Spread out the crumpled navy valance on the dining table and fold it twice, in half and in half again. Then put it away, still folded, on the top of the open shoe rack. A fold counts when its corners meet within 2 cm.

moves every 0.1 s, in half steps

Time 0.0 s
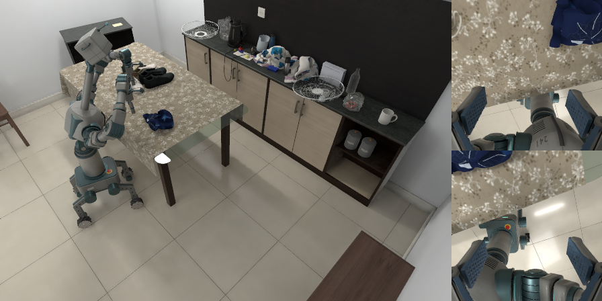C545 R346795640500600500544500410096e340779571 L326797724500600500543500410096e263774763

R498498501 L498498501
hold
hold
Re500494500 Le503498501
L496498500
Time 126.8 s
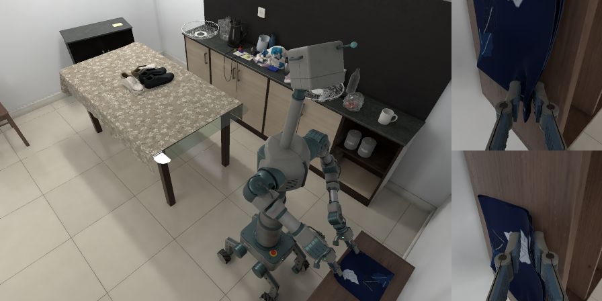C545 R652895415554565446455576546016e597796404 L684895447554565446455576546016e660837553

R484498513502500504500 L484496513
R469496529505500507500 L471496528
R463494535507500506500 L465494535
R464494533508500508500 L465494535
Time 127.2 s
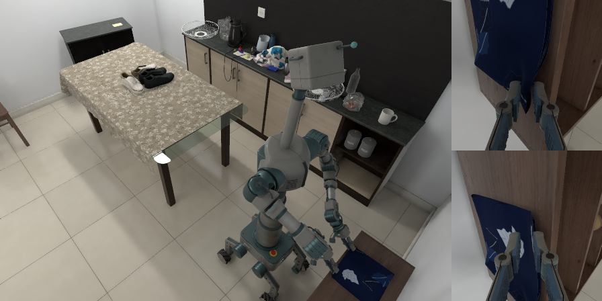C545 R647895420551568448452573548016e596796403 L680894452554565446455576546016e658837558

R463488526508498509500 L470488532508500508500
R462480518507496512500e501474487 L476478530515500515500
R465478509506492515500 L481474528518498516500
R469480498502486514500e488472472 L487476521515498515500
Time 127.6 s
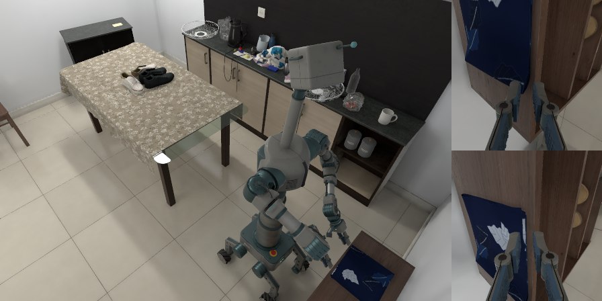C545 R640891425547575453444566550016e596791400 L674891458548573451448568552016e660834562

R475484487497480514500e477484466 L495478513509498511500
R480490478493474514500e470488465 L501478506506498508500
R483492475493470514500e468488466 L504480505502496506500
R481492476493470514500e468486466 L505482507502496504500
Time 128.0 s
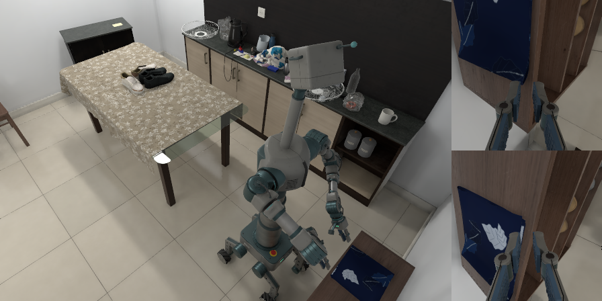C545 R635889421547578459429561536016e590788393 L674887461544578456443562554016e663832563

R481492476492470512500e471486469 L503484507502496506500
R483492475492468512500 L504480505502496506500
R485492474491468515500e502458490 L504480505502496504500
R484490477492470517500e501460491 L504480505502496504500
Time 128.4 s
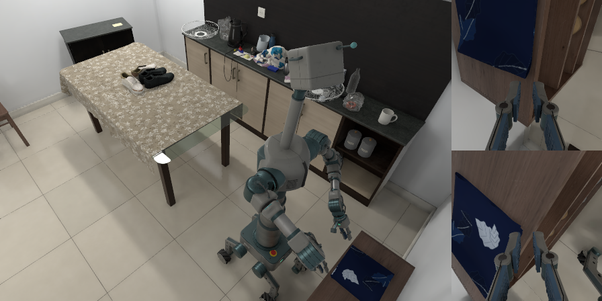C545 R632888415548581466418555515016e587782388 L676884462542580458439559553016e665831563

R484490477492472517500e486470482 L503482507500496504500
R483492475493472514500e472482475 L503482507502496504500
R483492475493470514500e467484473 L502482506502496506500
R482492479495470513500e454496469 L503482503502496506500
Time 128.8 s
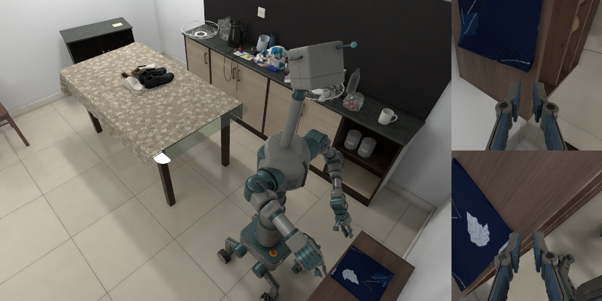C545 R629887410545584471411545492016e582777384 L677880463540582460436557552016e667830564

R483494486495470509500e395548451 L504482505
R481494480492472508500e383558454 L502482506502498504500
R478492468491474510500e423522472 L502482506500496504500
R482492473492472512500e461492484 L504482505500496504500
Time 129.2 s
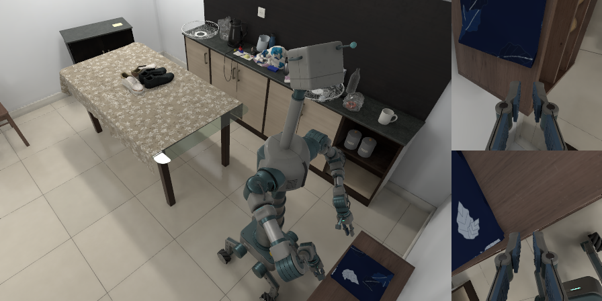C545 R625885405544587476411537472016e563783375 L678877464538584461432554550016e668828564

R484492477492470512500e476484489 L505484507502496506500
R483492475492470512500e480478489 L505482507502496506500
R481492476492470512500e483478490 L503482507502496504500
R481492476492470512500e481480491 L505482507502496504500
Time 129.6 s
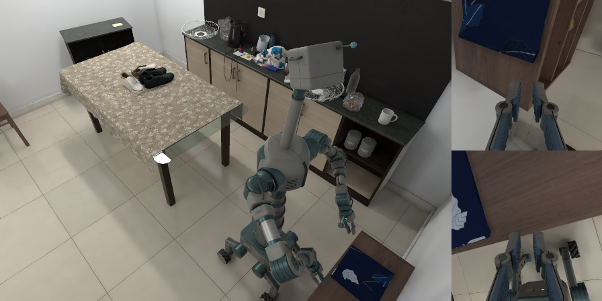C545 R621884400541589480417526450016e558779373 L679874466536586464429551549016e670827565

R487492484494478511500e489486494 L502486506502498504500
R494494492498490505500
R497498499 L498496501
hold
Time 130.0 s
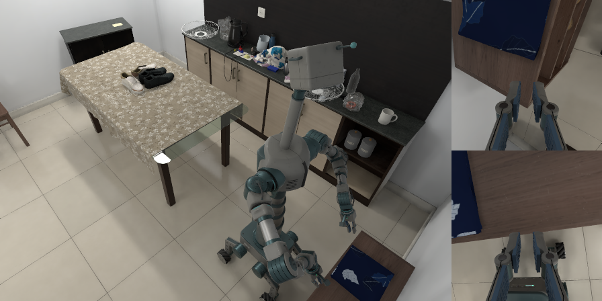C545 R620884397538591482422521441016e556778372 L679872466535587465428549549016e671826565

hold
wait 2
R500498504
hold
hold
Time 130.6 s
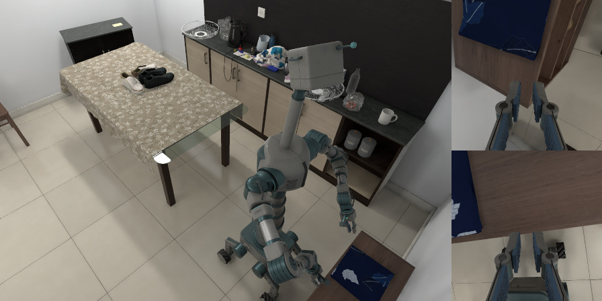C545 R620884398538591482422521441016e556778372 L679872466535587465428549549016e671826565

R496492500500500500540 L499494503500500500540
R480462493502500506540e470482491 L502474510504500505540
R464428487505500513540e438464483 L503452516511500511540
R459412485506500515540e423460483 L502440519514500513540
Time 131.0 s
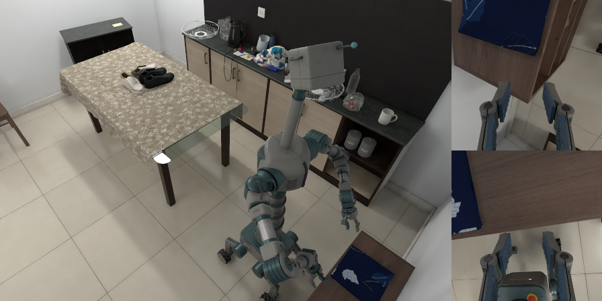C545 R616876397534593484421519442051e549774370 L680868468532589468426545550052e673824565

R460418487505500513540e425468488 L503442518514500512540
R475448491504500509525e454480494 L503462512508500508524
R490480498
hold
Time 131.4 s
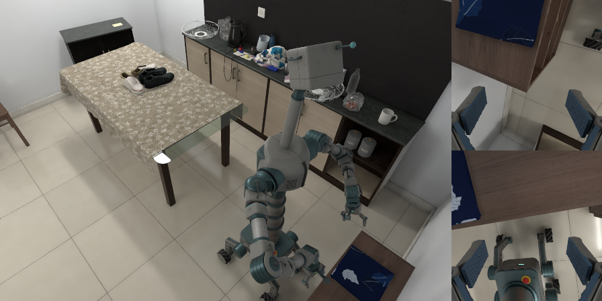C545 R611865395528595487420515442096e539769368 L680860470526593473424537553096e677821564

hold
hold
hold
R497496499
hold
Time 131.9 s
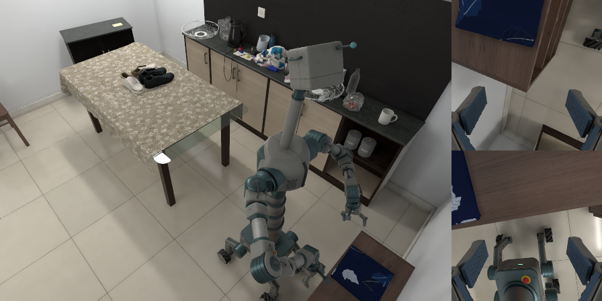C545 R611865395528595487420515442096e539769368 L680860470526593473424537553096e677821563

hold
hold
hold
hold
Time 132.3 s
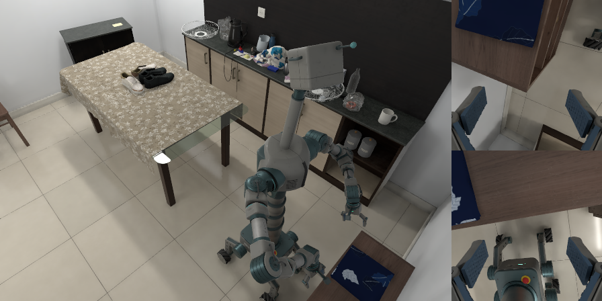C545 R611865394528595487420515442096e539769368 L680860470526593473424537553096e677821563

hold
hold
hold
hold
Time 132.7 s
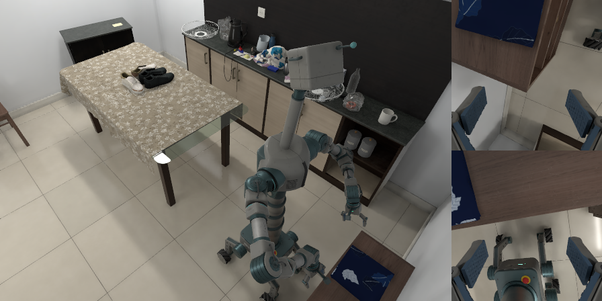C545 R611865394528595487420515442096e539769368 L680860470526593473424537553096e677821563

done
